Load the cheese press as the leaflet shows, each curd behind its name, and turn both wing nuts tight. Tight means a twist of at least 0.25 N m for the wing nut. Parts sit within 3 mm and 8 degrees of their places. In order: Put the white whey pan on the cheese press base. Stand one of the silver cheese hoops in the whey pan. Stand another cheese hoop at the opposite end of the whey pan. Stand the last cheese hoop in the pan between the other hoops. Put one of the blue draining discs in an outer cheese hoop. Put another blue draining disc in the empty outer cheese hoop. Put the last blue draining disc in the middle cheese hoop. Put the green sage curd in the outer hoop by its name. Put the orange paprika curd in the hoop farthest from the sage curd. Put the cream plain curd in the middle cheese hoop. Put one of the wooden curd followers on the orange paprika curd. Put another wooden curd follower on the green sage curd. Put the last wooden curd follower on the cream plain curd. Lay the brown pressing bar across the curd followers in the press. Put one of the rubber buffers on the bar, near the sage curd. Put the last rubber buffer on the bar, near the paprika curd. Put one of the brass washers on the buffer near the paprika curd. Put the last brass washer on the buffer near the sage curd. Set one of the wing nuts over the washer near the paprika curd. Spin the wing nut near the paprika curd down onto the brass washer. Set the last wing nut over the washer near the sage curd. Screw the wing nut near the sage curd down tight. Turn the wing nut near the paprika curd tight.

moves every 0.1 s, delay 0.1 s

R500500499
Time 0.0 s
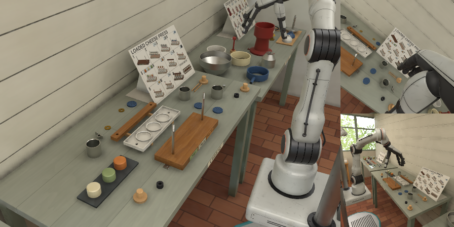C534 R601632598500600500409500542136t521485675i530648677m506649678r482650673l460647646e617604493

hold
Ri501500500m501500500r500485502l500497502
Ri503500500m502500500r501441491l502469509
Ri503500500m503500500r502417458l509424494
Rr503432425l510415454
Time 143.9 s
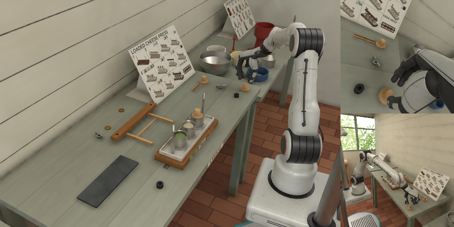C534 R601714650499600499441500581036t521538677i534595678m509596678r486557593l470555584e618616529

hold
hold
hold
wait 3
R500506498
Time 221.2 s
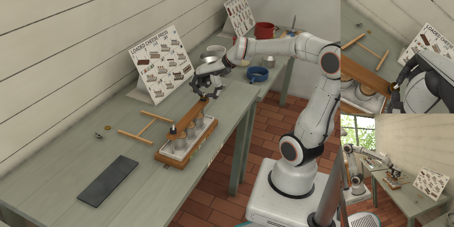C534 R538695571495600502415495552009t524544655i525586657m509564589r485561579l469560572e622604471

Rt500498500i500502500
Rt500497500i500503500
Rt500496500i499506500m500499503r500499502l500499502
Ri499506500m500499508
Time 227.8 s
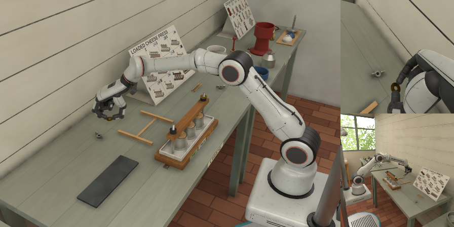C534 R435716561495600500400495504010t525544654i525586657m509563592r486560582l470558575e557633515

R524453483500502499500t501506498i501494497r500501498l500501498
R526453483t501507497i501494497m500501498
R528455481499501498500t501508497i501493497
R531460479499501498500
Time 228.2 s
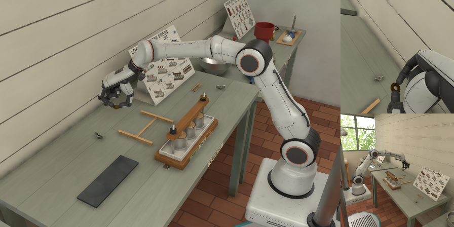C534 R445696554495600501400495506010t525544655i525586657m509564590r486560580l469559573e570620507

R537467475499502499500r499501499
R541476472499502499500
R545486470499502498500
R546494469500501498500
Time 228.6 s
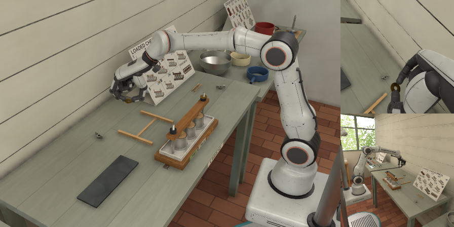C534 R461683543495600500401495509010t525544655i525586657m509564589r485561579l469559572e586609498

R546499468500501498500
R547501468499502498500
R546502468499502498500
R546503468
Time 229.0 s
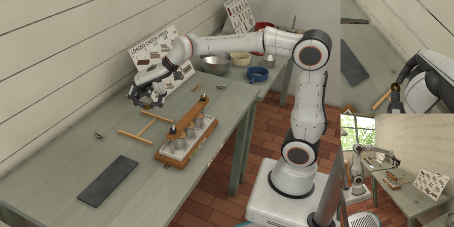C534 R480683529495600501401495513010t525544655i525586657m509564589r485561579l469559572e606603487

R545504470500501498500
R543505471499502498500
R535504476
R525503483
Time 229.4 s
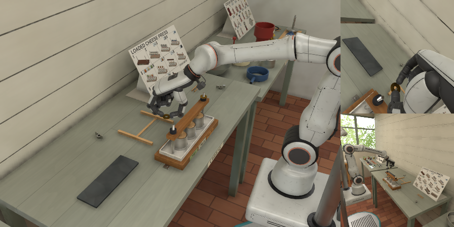C534 R499685516495600501401495515010t525544655i525586657m509564589r485561579l469559572e627604477

R513502491499500498500
hold
hold
Rt500505498i501495498m500500499
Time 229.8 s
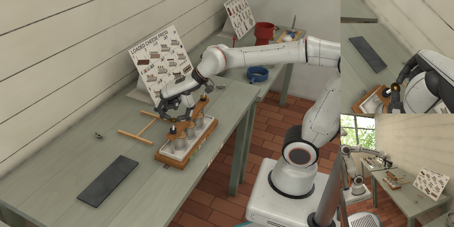C534 R503685513496600500401496516010t525544655i525586657m509564589r485561579l469559572e635605475

Rt500503499i501497499m500499500
R501502500m500499502r500500501l501499501
R500504500499500499500r500499502l501499502
R500505500i500497498m500500502
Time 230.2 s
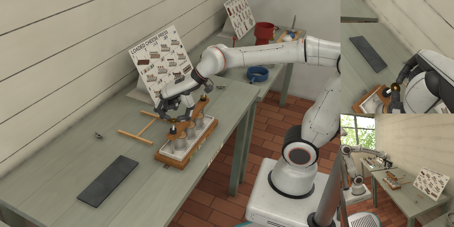C534 R503686513497600500401497515010t524544655i526586657m509563590r485561580l469559573e634605475

R500505500498500500500t500504498i500496498
R500506499
R500505500
R500505500
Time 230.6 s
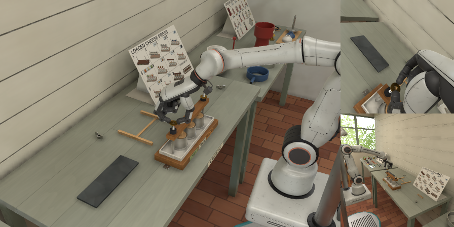C534 R503689512497600498401498515010t524544655i525586657m509563592r486560582l469558574e632605475

R500505500
R500505500
R501505500
R501505500
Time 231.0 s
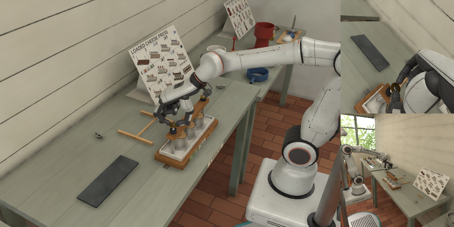C534 R503691512497600498401498515010t524544655i525586657m509563592r486560582l469558574e632605475

R501505501
R501505501
R501505500
R500505500
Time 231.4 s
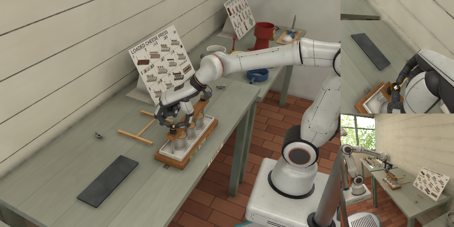C534 R503693512497600498401498515010t524544655i525586657m509563592r486560582l469558574e631605476

R500505500
hold
R501501500
hold
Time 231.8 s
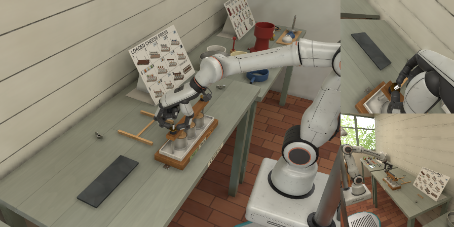C534 R503695512497600498401498515010t524544655i525586657m509563592r486560582l469558574e631605476

hold
Rt500503499i500497499m500500501
Rt500501500i500499500
Rt500499500i500501500m500500499
Rt500498500i500502500m500500499
Rt500497500i500503500
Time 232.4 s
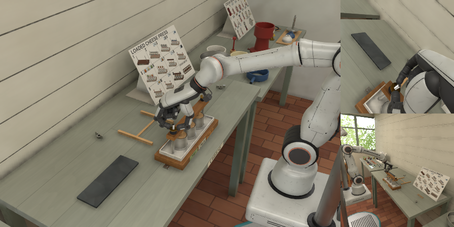C534 R503695512497600498401497515010t524544655i525586657m509563592r486560582l469558574e631605476

Rt500496500i499506500m500499503r500499502l500499502
Rt500495500i499507500m500499508r500497504l501497504
Rt500497500m500499510r501496505l501497505
Rm499500508r501497505l501497504
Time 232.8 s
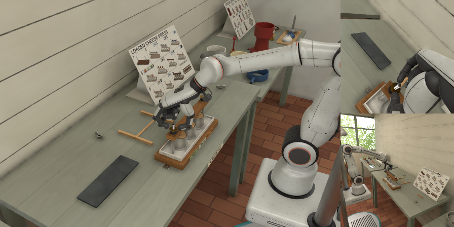C534 R503695512497600498401497515018t524538655i524594657m509562597r486558585l469556577e631605476

Rm499500506r500500503l501500502
Rr500500503l501500503
Rm500500502r500500503
R501499502500501500500r500500503l500500503
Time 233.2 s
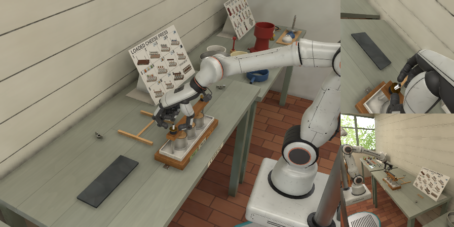C534 R503695512497600498401497515020t524538655i524595657m508562605r486556590l470555581e631605476

R502494510500503500500r499500502
R503490520500505500500r499501502l500501502
R505494534500509500500r500501502
R508500547500512499500
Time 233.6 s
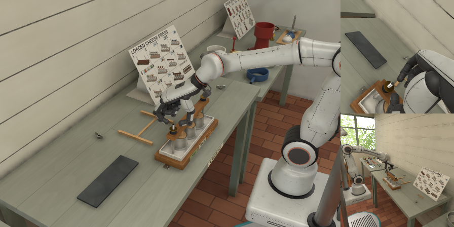C534 R504693516497600498402497520020t524538655i524595657m509562605r486556592l470555584e631605475

R509503553500513499500
R509503554501514500500
R509504555502515500500
R509504554502515499500
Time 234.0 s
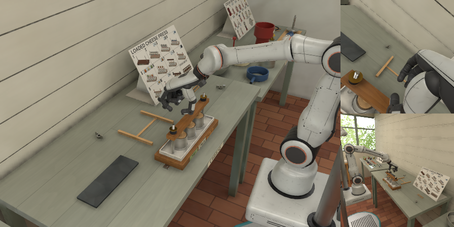C534 R508694541497600497409498540020t524538655i524595657m509562605r486557594l470556585e625604476

R509503555502515499500
R509503554502515499500
R510503554502514500500
R511503555502514500500
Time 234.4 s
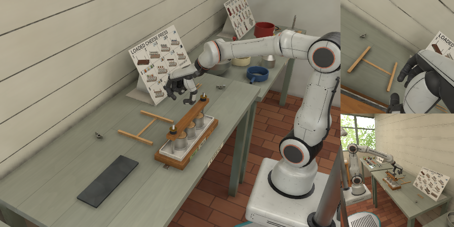C534 R512696564497600498420499559020t524538655i524595657m509562605r486557594l470556585e617603481

R515503553502515499500
R520503551502515499500
R525503549502515499500
R530504547502515499500
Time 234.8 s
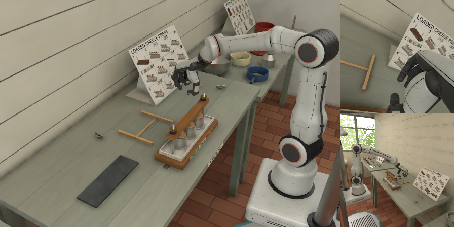C534 R519697587497600499434499575020t524538655i524595657m509562605r486557594l470556585e610603488

R532506545502515499500
R533508543502514499500
R533511543502514499500
R532514542502515499500
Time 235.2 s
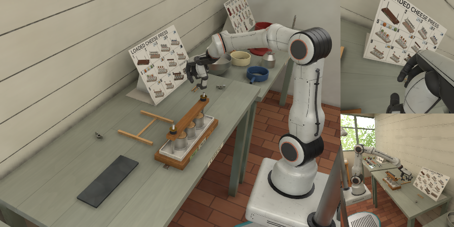C534 R533700606498600500452499587020t524538655i524595657m509562605r486557594l470556585e607604495

R532516542502515499500
R532517541502514499500
R532518541502514499500
R531518541502514499500
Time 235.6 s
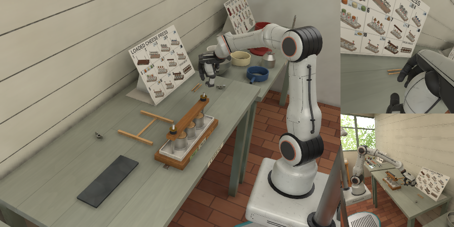C534 R546707624498600500471499596020t524538655i524595657m509562605r486557594l470556585e604606504

R532518542501514498500
R532518541501514498500
R530517540502514499500
R529515538502513499500
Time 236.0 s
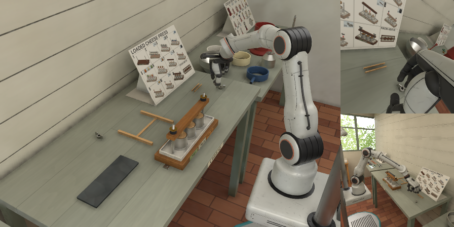C534 R560716642499600500492500600020t524538655i524595657m509562605r486557594l470556585e602611517

R524512531502511499500
R518509522502508499500
R509504511502504499500
R503501503
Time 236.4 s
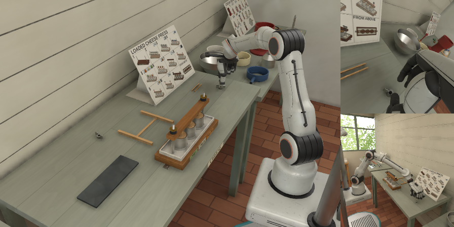C534 R569721654500600501506499600020t524538655i524595657m509562605r486557594l470556585e601617528

hold
hold
hold
hold
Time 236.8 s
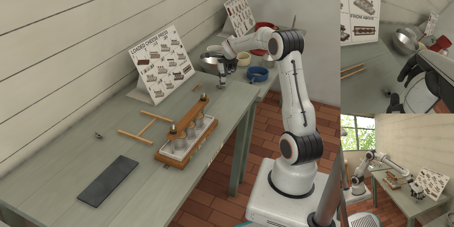C534 R570721655500600502506498600020t524538655i524595657m509562605r486557594l470556585e601617528

R500498498
hold
R500498499
hold
